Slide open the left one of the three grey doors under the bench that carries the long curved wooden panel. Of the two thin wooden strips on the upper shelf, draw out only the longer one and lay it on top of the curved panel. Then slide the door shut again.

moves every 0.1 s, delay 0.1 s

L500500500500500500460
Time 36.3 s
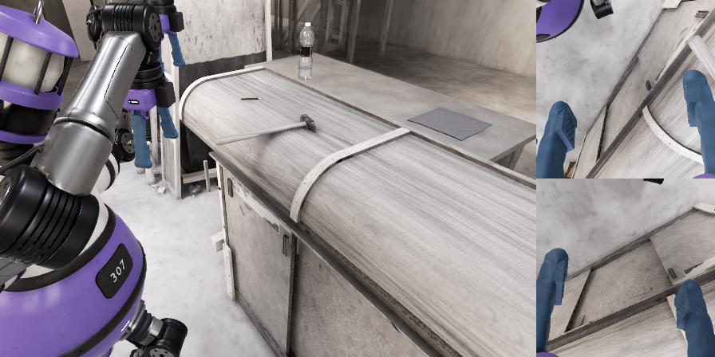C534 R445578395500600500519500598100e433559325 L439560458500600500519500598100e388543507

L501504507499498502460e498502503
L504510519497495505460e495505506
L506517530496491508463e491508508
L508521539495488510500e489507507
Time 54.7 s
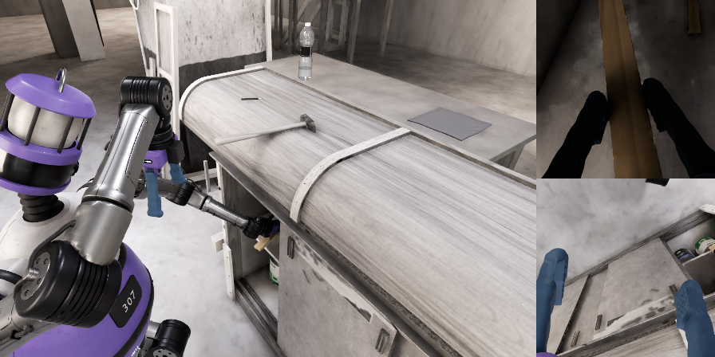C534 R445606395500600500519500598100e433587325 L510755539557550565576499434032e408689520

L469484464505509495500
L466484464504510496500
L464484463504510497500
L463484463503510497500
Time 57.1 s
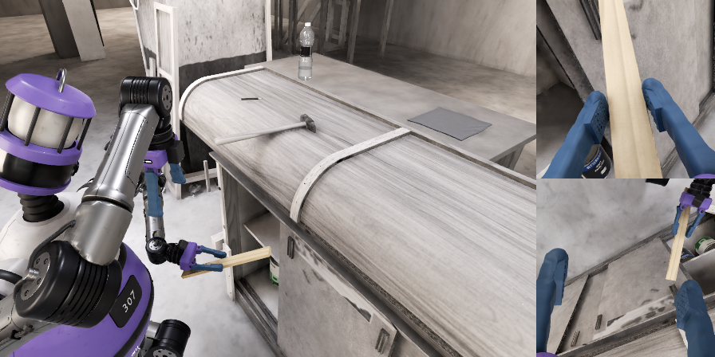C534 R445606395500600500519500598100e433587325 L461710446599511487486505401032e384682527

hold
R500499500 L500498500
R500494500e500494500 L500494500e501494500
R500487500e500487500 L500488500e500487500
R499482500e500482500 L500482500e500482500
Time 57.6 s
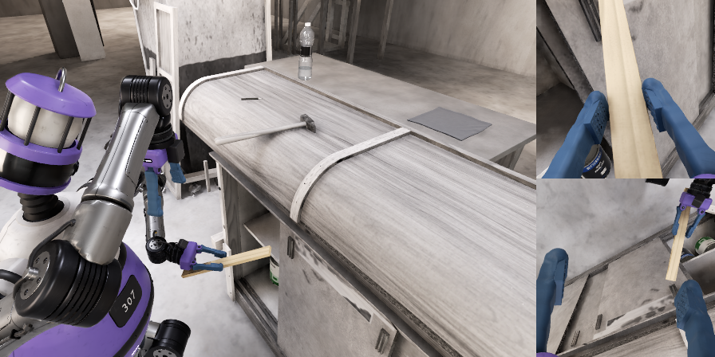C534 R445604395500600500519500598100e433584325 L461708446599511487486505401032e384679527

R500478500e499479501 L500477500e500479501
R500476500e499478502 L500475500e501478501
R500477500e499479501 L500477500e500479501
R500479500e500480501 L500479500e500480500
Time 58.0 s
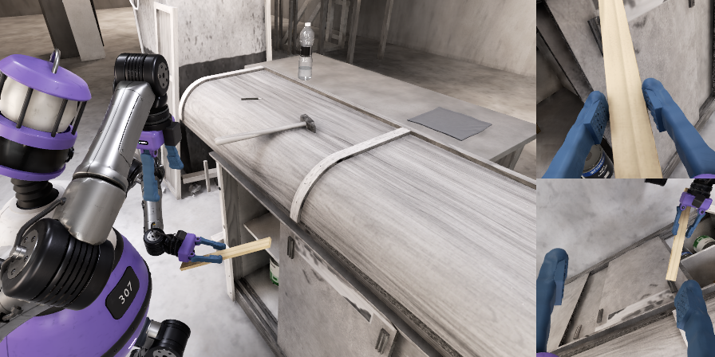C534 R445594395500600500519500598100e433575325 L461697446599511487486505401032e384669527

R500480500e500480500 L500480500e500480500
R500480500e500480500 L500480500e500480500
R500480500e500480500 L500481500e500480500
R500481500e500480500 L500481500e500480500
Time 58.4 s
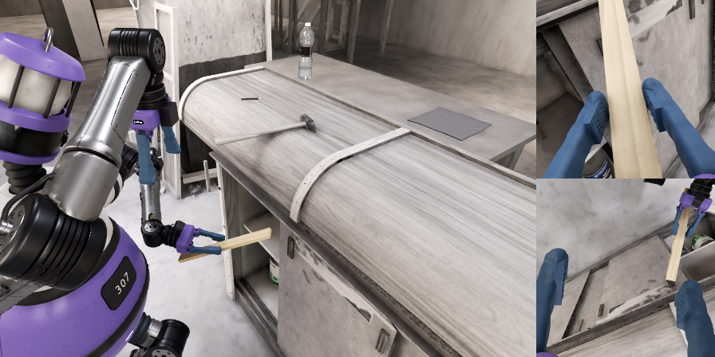C534 R445584395500600500519500598100e433566325 L461688446599511487486505401032e385660527

R500482500e501481499 L500481500e500481500
R500481500e500481500 L500481500e500481500
R500481500e500481500 L500481500e500481500
R500482500e500481500 L500481500e499481500
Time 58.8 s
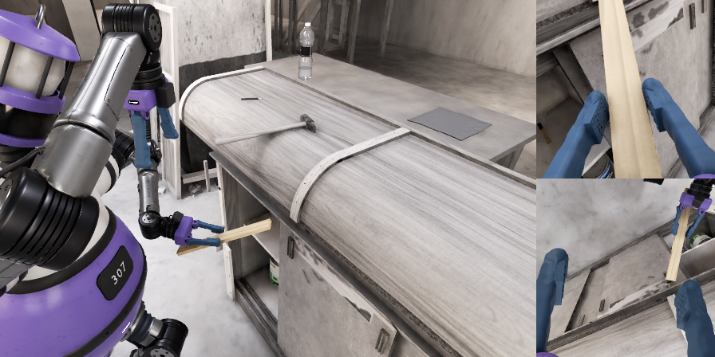C534 R445576395500600500519500598100e433557325 L461680446599511487486505401032e385652527

R500482500e501481500 L500482500e499481500
R500485500e502482498 L500485500e499482499
R500491500e502487498 L500490500e499487499
Le500495499
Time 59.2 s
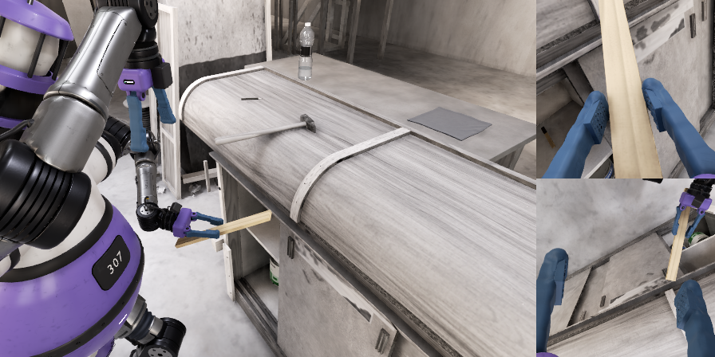C534 R445569395500600500519500598100e433550325 L461672446599511487486505401032e384644527

R500499500
hold
hold
hold
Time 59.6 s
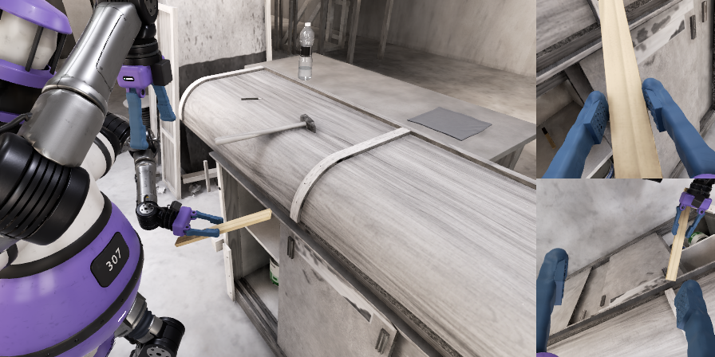C534 R445568395500600500519500598100e433550325 L461672446599511487486505401032e384644527

L506493495501500499500
L514486489501500498500
L523479484500500498500
L529474482500500497500
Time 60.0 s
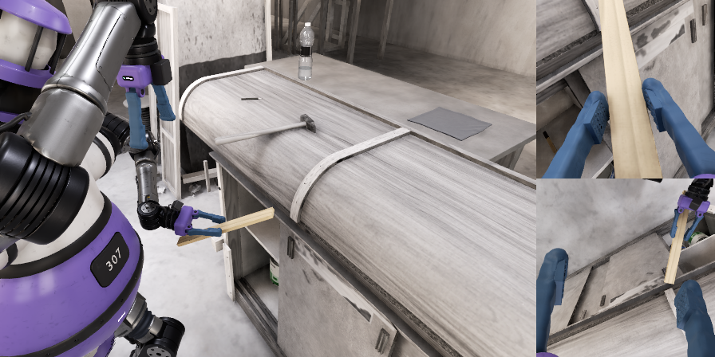C534 R445568395500600500519500598100e433549325 L465668442599509487487506401032e386650523

L534471482500500497500
L536470484499499498500
L537470486498498499500
L538469487497498500500
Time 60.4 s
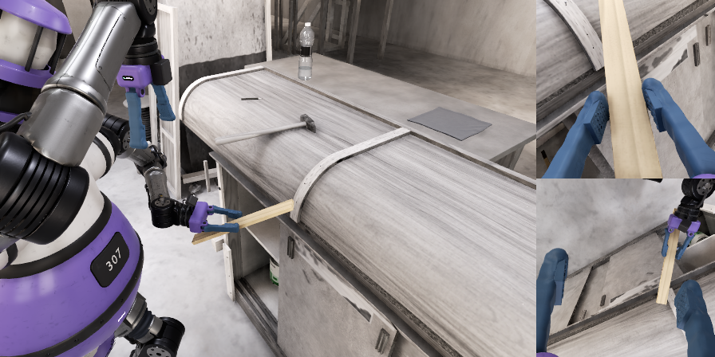C534 R445568395500600500519500598100e433549325 L481655435599506489489505401032e396661513

L539469489497497501500
L539470492496496501500
L540469493495496502500
L540469494495496503500
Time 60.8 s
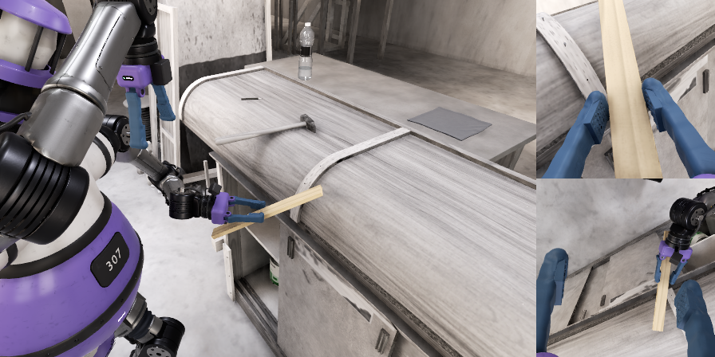C534 R445568395500600500519500598100e433549325 L498641430600506494494500400032e414667499

L540469495495495504500
L541470496494495504500
L541471498493495505500
L541473502493495506500
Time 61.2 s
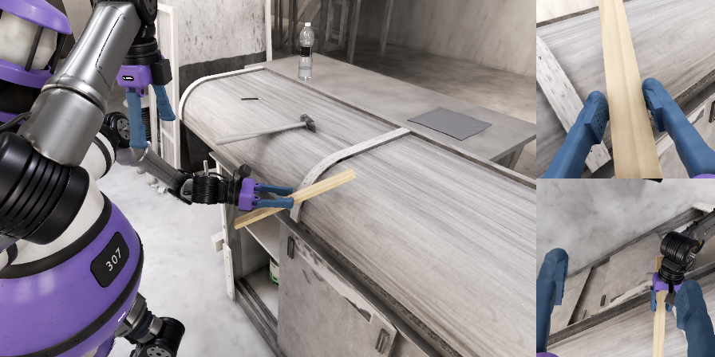C534 R445568395500600500519500598100e433549325 L517628428599513501502491400032e434665485

L542475504493495507500
L543477506493495507500
L544478508493495508500
L544479511494495508500
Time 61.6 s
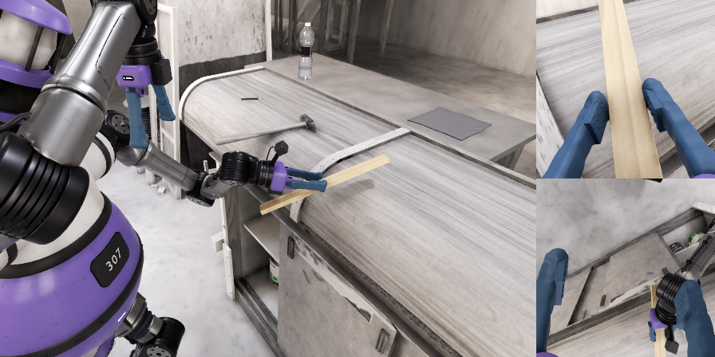C534 R445568395500600500519500598100e433549325 L536617429597524506511481402032e451655474

L545482512495495508500
L546486514496495509500
L547490518498496510500e524468485
L546495521500496510500
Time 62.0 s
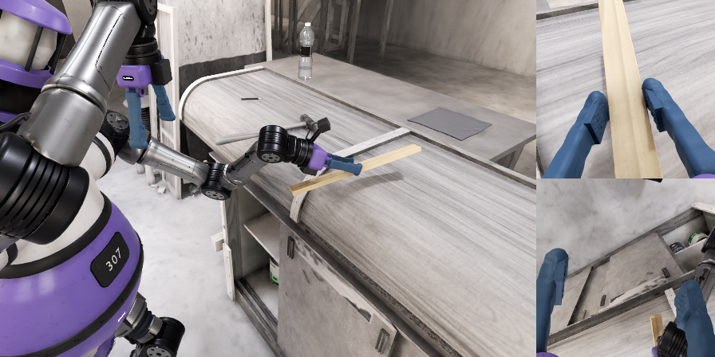C534 R445568395500600500519500598100e433549325 L557609434592538511521477405032e463641466

L545500523502497509500
L544504525505498509500
L542509526508498509500
L540513525509499509500
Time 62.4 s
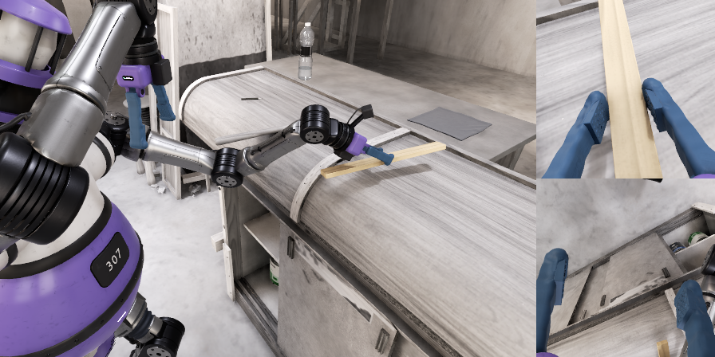C534 R445568395500600500519500598100e433549325 L577609444584551517527486405032e471624463

L532519522509500507500
L523523518507500504500
L513522511504500502500
L505516505
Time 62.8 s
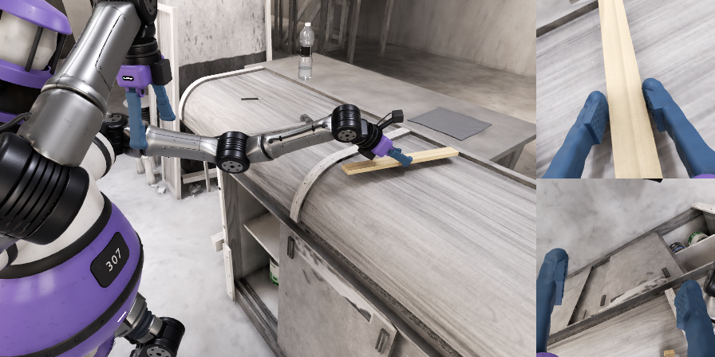C534 R445568395500600500519500598100e433549325 L590617452579556523528499404032e474615460

L500510503
hold
L500501501
hold
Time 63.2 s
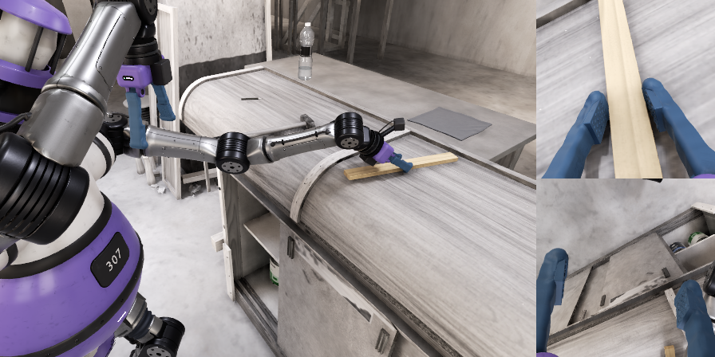C534 R445568395500600500519500598100e433550325 L590621453579556523528500404032e473616460

L500500500500500500523
hold
hold
hold
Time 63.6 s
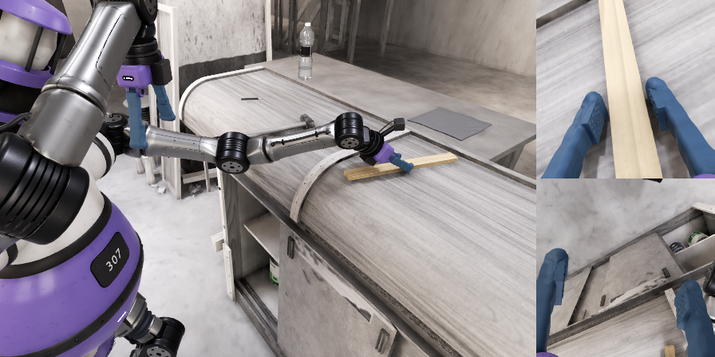C534 R445568395500600500519500598100e433550325 L590621453579556523528500404056e473616460

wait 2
L500499500
L497490499
L494481497501499500500
L488477493503498500500
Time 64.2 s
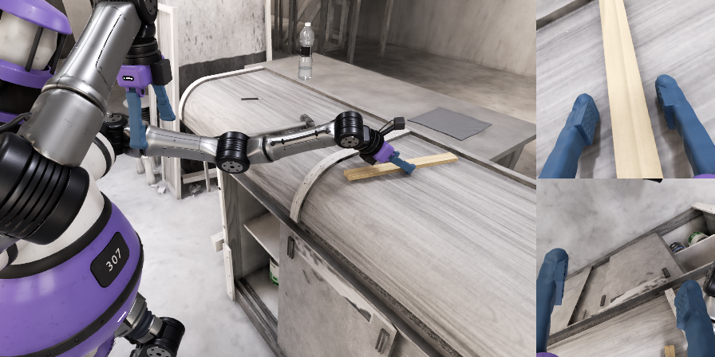C534 R445568395500600500519500598100e433550325 L589618453579556523528500404056e474615460

L481478488505496499500
L470485481507495496500
L460492475509494493500
L457498475508494491500
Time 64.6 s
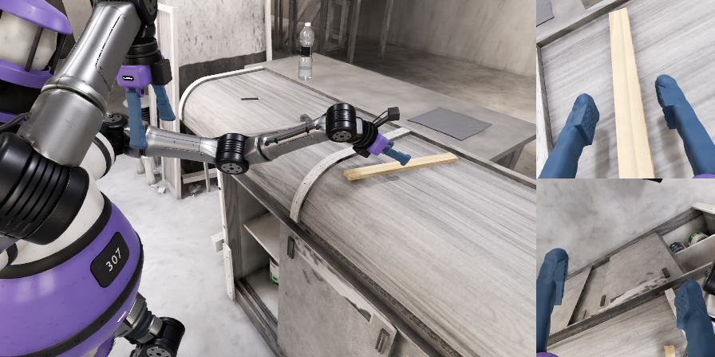C534 R445568395500600500519500598100e433550325 L578610446580550533534507406056e472623461

L458501476507495489500e488533501
L457504478507496487500e485534503
L455507480506497486500e484533507
L455513483505498486500e482533509
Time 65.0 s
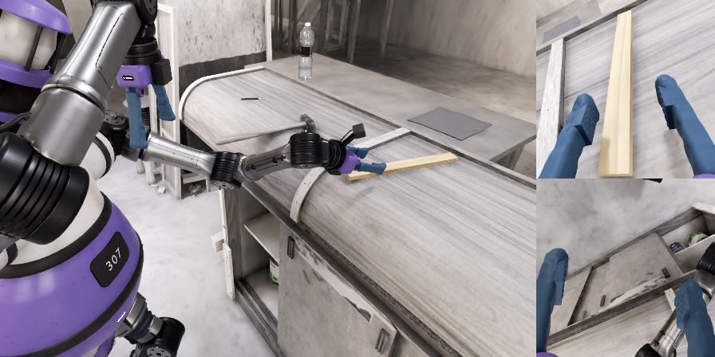C534 R445568395500600500519500598100e433549325 L559610435585531542541510410056e466638463

L457519484505498486500
L460525485504497488500
L462530487503497491500
L464533489502498494500
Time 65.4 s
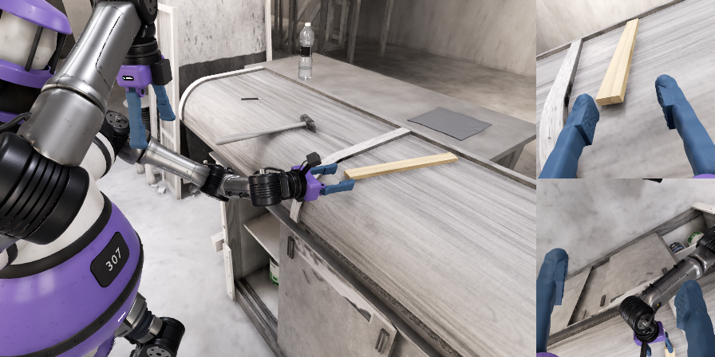C534 R445568395500600500519500598100e433549325 L540619428588511546546507411056e457651467

L464534491501498496500
L465537494500498497500
L467540497
L469542500499498499500e471524505
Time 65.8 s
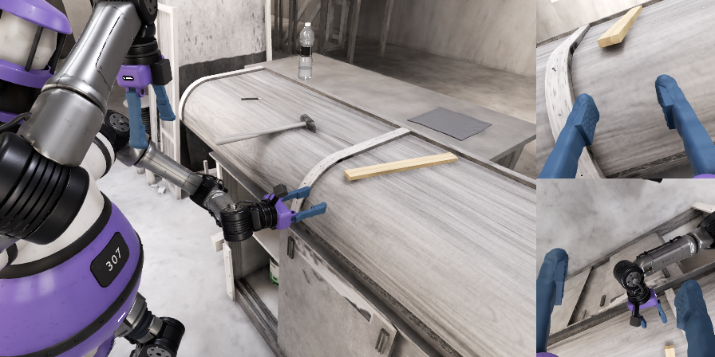C534 R445568395500600500519500598100e433549325 L524635425588505548548505412056e447660470

L472544502499498498500e466526503
L476545505499498498500e468521507
L481546509499498498500
L485547513500498499500
